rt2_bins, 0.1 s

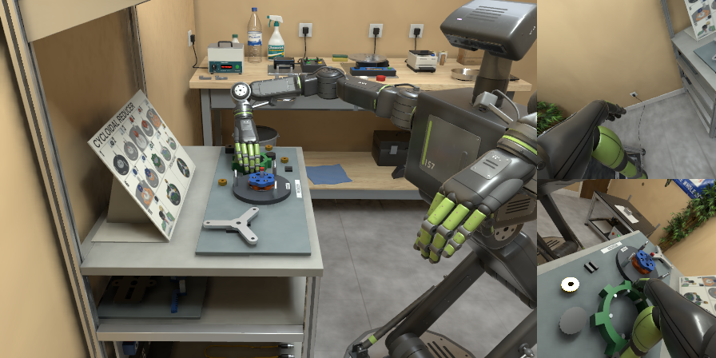R 407 -509 32, -1 -1 -100, 14 99 -1, 96, tips 15 -25 116, 21 114 119, 4 113 122, -13 122 112, -28 114 95. L 350 305 261, -1 0 -100, -100 -1 1, 96, tips 15 12 123, 21 -106 124, 4 -106 125, -13 -107 122, -28 -104 102. Base. Camera 781 691 618, -30 -83 -46, -94 34 1

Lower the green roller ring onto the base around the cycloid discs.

0 128 128 128 128 128 128 0 128 128 128 128 130 127 128 127 129 128 128 128 128 127 129 128 128 128 128 128 128 0 128 128 128 128 128 128 128 128 128 128 128 128 128 128 128 128 128 128
